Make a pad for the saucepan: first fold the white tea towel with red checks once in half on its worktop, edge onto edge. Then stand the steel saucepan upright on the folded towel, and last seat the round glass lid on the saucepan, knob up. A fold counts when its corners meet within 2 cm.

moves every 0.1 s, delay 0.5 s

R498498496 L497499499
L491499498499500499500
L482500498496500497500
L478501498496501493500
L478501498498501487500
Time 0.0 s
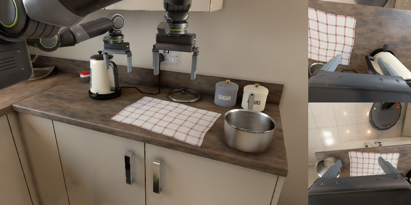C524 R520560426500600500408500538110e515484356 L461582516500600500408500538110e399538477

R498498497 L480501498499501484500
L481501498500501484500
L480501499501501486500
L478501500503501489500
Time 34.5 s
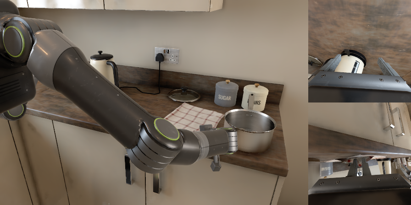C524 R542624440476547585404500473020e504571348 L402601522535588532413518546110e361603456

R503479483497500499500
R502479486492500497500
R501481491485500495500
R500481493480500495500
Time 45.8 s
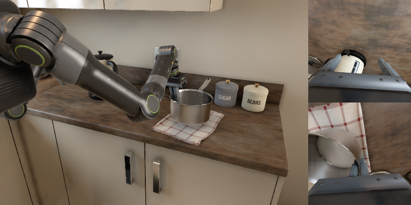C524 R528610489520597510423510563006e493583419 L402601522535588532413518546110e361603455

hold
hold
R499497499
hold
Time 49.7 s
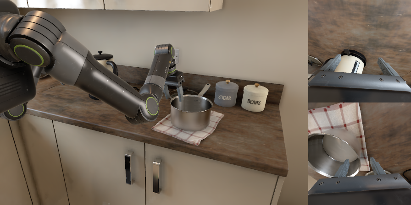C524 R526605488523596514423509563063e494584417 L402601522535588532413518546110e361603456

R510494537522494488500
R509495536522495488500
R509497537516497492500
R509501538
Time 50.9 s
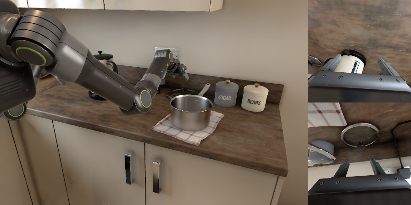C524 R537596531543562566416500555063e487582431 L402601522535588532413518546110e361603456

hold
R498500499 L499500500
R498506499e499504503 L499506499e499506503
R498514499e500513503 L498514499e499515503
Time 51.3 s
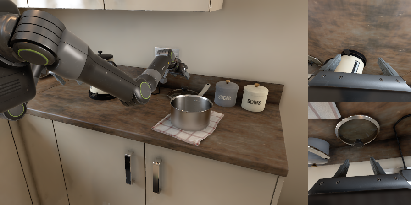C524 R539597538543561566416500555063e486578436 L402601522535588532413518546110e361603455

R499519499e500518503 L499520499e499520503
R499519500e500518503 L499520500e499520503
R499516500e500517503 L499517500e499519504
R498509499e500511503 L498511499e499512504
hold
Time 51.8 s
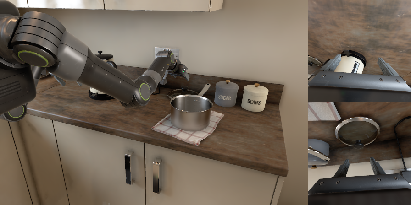C524 R539599538543561566416500555063e486579436 L402604522535588532413518546110e361604455

hold
L499499499
hold
hold
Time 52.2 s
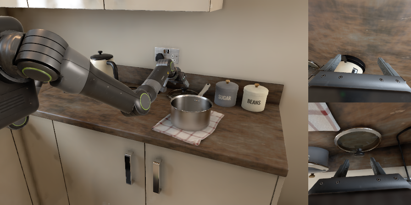C524 R539608539543561566416500555063e486588436 L402612522535588532413518546110e361613455

R503506504500500500504
R508512509
R510514514
R510514516
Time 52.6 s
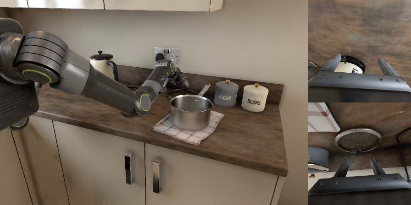C524 R539608538543561566416500555063e486589436 L402612522535588532413518546110e361614456

R508512513
R505508509
R502503504
hold
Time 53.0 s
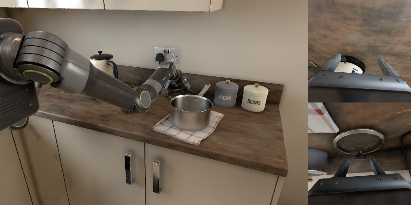C524 R541611541543562566416500555063e486587438 L402612522535588532413518546110e361614456

hold
hold
hold
hold
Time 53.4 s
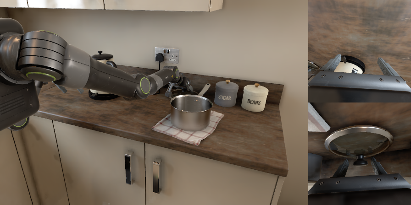C524 R546618548543562566416500555067e486577447 L402612522535588532413518546110e361614456

R497498498
R496498497
hold
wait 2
R498498498500500500460
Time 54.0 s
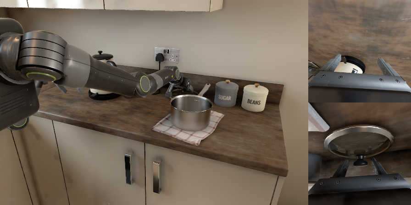C524 R546618548543561566416500555067e485576448 L402612522535588532413518546110e361614455

R498498498500500500460
R498498498500500500460
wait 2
R498498498500500499460
R498498498500500499460
hold
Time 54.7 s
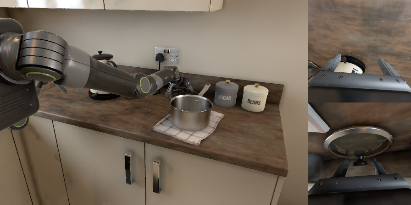C524 R546618547543562566416500555067e485577447 L402612522535588532413518546110e361614456

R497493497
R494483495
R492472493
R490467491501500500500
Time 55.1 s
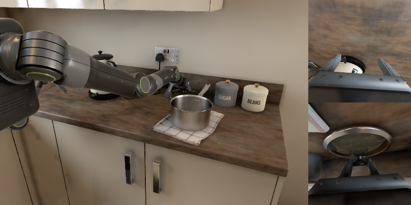C524 R546618547543562566416500555040e485577447 L402612522535588532413518546110e361614456

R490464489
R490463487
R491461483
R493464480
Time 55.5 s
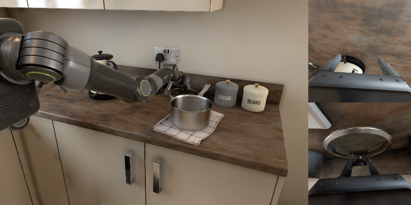C524 R545614546543562566416501555041e486579446 L402613522535588532413518546110e361614456

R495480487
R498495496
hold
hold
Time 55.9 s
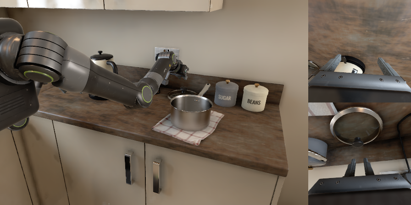C524 R541598541543561566416500555016e488583440 L402612522535588532413518546110e361614455

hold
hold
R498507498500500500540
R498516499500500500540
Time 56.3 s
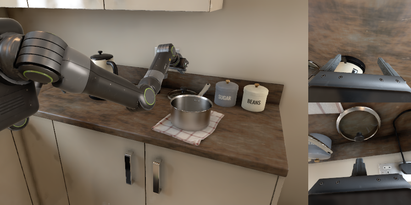C524 R540590537543561566416500555000e490584437 L402612522535588532413518546110e361614456

R498525500500500500540
R498529500500500500540
R499530500500500500540
R500526503500500499535
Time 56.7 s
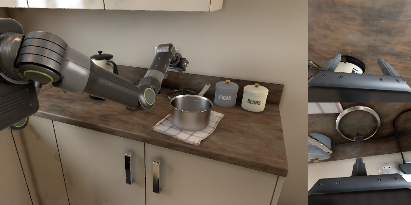C524 R540591537543561566416500555000e490584437 L402612522535588532413518546110e361614456

R503522507
R506517510
R507514512
R507513513
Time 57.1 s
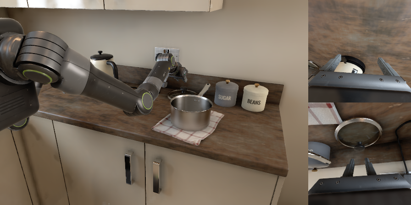C524 R540603537543562566416500555038e488587436 L402613522535588532413518546110e361614456

R507511512
R505509509
R501504504
hold
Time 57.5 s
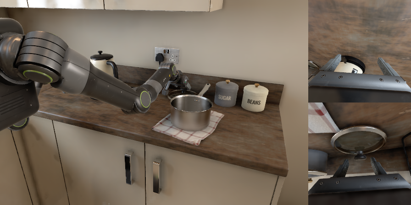C524 R542612541543561566416500555066e486587438 L402612522535588532413518546110e361614456

hold
hold
R499498498
R499498498500500500460
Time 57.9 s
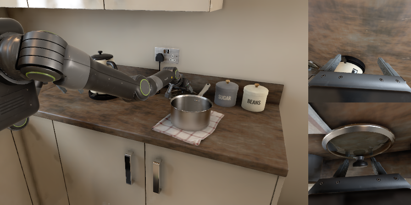C524 R546619547543561566416500555066e485578446 L402613522535588532413518546110e361614456

R498498498500500500460
R498498498500500500460
hold
R498499498500500500460
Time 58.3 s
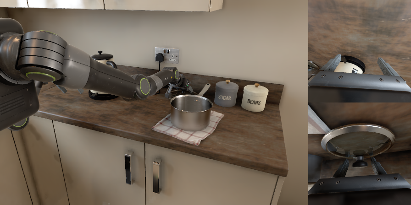C524 R546619547543561566416500555066e485578447 L402612522535588532413518546110e361614455

R498500498500500500490
R498500498500500500490
R498500498500500500490
R497496497
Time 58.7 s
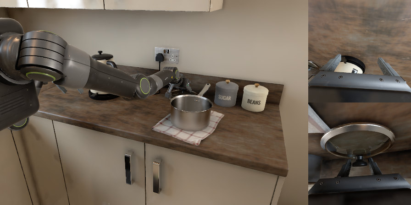C524 R546618547543561566416500555043e485577447 L402612522535588532413518546110e361614455

R495488495
R493477494
R491468494
R490464492
R490462489
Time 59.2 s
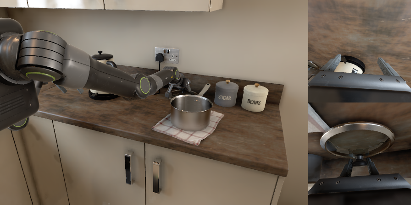C524 R546618547543561566416500555040e485577447 L402612522535588532413518546110e361614456

R491459485
R492457481
R493459474501501500500
R496467464500502500500
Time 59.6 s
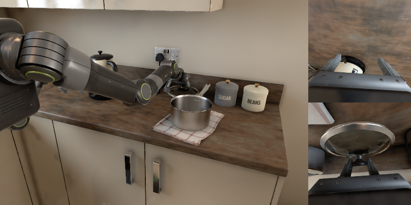C524 R544609545543562566416500555040e486581443 L402612522535588532413518546110e361614456

R499478457500503500500
R502490453501504499500
R504497451501505500500
R504499450500505500500
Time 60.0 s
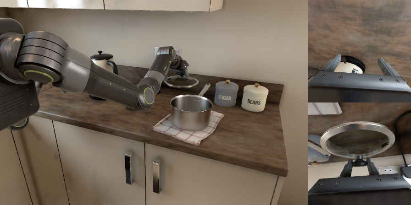C524 R540592537543561566416500555040e489584438 L402613522535588532413518546110e361614456

R504499450500505500500
R504500450500505500500
R504499450500505500500
R504499451500505500500
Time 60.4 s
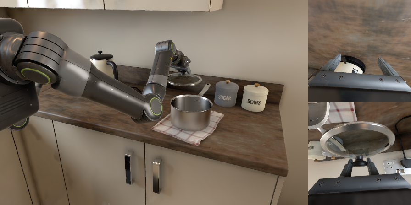C524 R541585521546561564419500559040e496588425 L402612522535588532413518546110e361614456

R504501456500504500500
R503504464500503500500
R501508476500503500500
R500513488
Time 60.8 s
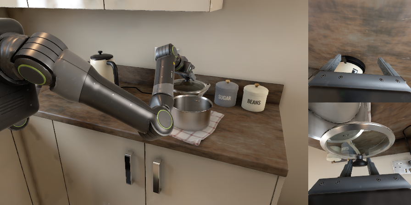C524 R543585499551561560424500565040e504590404 L402612522535588532413518546110e361614456

R499511497
R499505499
hold
hold
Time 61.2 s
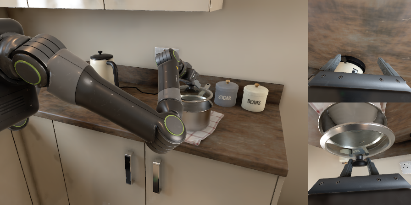C524 R545587480555561557428500569040e510585383 L402612522535588532413518546110e361614456

hold
hold
R498498500
R498498501
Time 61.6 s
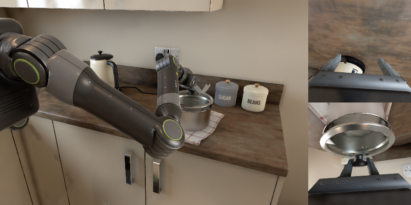C524 R546592477555562556429500570040e509587379 L402613522535588532413518546110e361614456

hold
hold
hold
R499499499
R499501499
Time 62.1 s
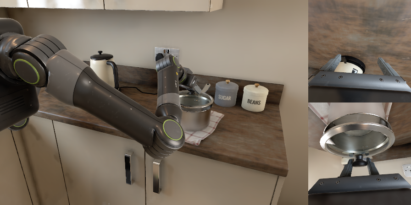C524 R546592477555562556429500570040e509587379 L402612522535588532413518546110e361614456

R499503499
R499503499
R499503499
R499503499
R498503499
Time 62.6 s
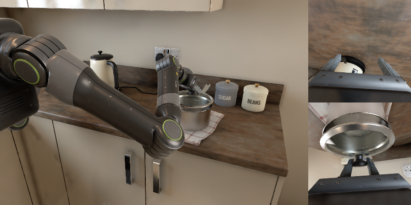C524 R546592477555562556429500570040e509587379 L402612522535588532413518546110e361614456

R498503499
R498503499
R498503499
R498504499
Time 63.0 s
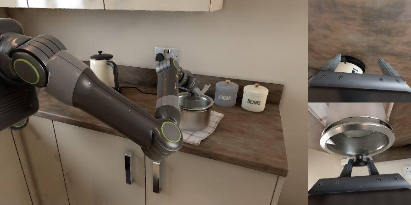C524 R546594477555562556429500570040e508588379 L402612522535588532413518546110e361614456

R499498499500500500500
hold
hold
hold
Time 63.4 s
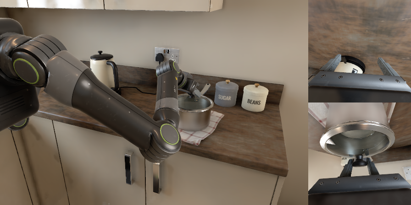C524 R546596477556561556429500570040e507590379 L402612522535588532413518546110e361614456

hold
hold
R499499499500500501535
hold
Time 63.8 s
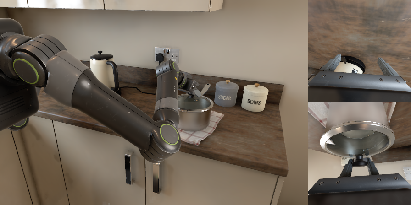C524 R546596477556561556429501570040e507590379 L402613522535588532413518546110e361614456

hold
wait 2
R498499500
R497496498
R493490494
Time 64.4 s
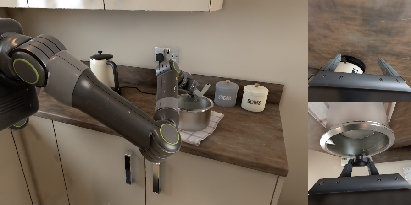C524 R546596477556561556429500570046e507590379 L402612522535588532413518546110e361614456

R489484490
R486478487
R485474486
R486470486
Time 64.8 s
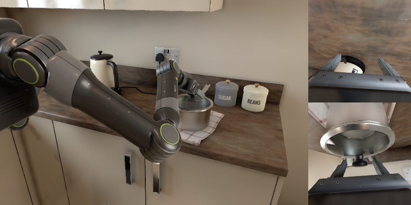C524 R546596477556562556429500570075e507590379 L402612522535588532413518546110e361614456

R488469488
R490470491
R492473493
R494479494
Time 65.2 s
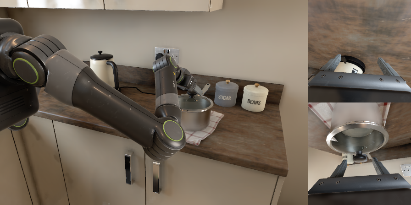C524 R542590473556561556429500570075e510585375 L402612522535588532413518546110e361614456

R495486495
hold
hold
hold
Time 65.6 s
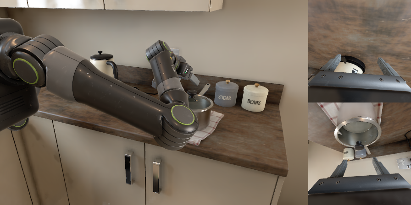C524 R538578469556561556429500570075e516572371 L402612522535588532413518546110e361614456

hold
hold
hold
hold
